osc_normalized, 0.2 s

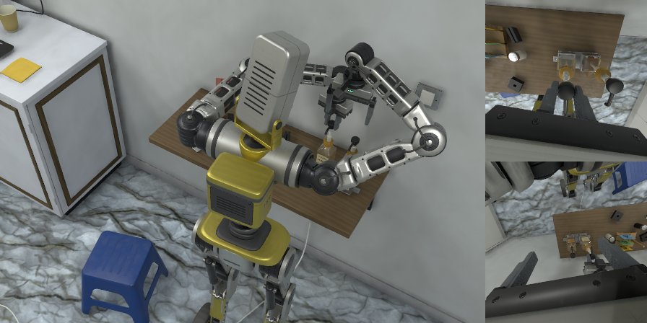R 233 -206 516, 0 0 -100, 0 100 0, 110. L 430 -117 272, 0 1 -100, -27 -96 -1, 28. Base. Camera -1051 -462 1660, 62 29 -73, 44 -90 2

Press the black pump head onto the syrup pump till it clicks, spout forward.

[0.000, 0.000, 0.000, 0.000, 0.000, 0.000, -1.00, -0.001, -0.009, -0.050, 0.007, 0.004, -0.039, 0.66, 0.000, 0.000, 0.000]
